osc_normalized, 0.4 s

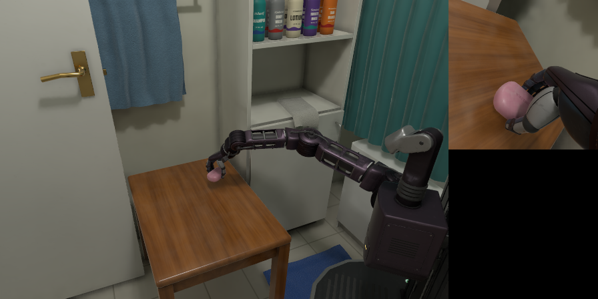R 703 -171 564, 0 0 -100, 98 -21 0, 50, tips 13 8 105, 17 71 106, 3 71 105, -10 71 102, -24 88 86. Camera 239 829 1299, 34 -80 -49, -92 -38 -2

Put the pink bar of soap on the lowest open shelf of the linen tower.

[-0.001, 0.000, 0.274, 0.000, 0.000, 0.000, 0.12, 0.000, 0.000, 0.000, 0.000, 0.000, 0.000, 0.000, 0.000, 0.000, 0.000, 0.000, 0.000, 0.000, 0.000, 0.000]
